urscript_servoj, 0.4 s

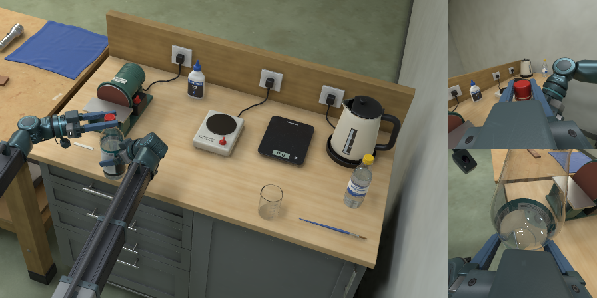R joints -5 165 180 46 -73 -75, 849 64 104, 22 71 -67, 95 -30 0, 75. L joints 7 121 150 92 -62 -91, 852 51 269, 56 -83 3, -83 -56 0, 34. Torso joints 676. Camera -232 -585 1397, 69 18 -71, 33 -94 8
servoj([-0.0866, 0.165, 0.180, 0.8009, -1.2799, -1.3023]) # right
rq_move(16) # right
servoj([0.1160, 0.121, 0.150, 1.6006, -1.0888, -1.5876]) # left
rq_move(148) # left
set_torso([0.676])

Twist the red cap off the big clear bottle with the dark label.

servoj([-0.1280, 0.142, 0.157, 0.6855, -1.0379, -1.0156]) # right
rq_move(48) # right
servoj([0.0453, 0.093, 0.121, 1.6109, -0.7001, -1.6030]) # left
rq_move(254) # left
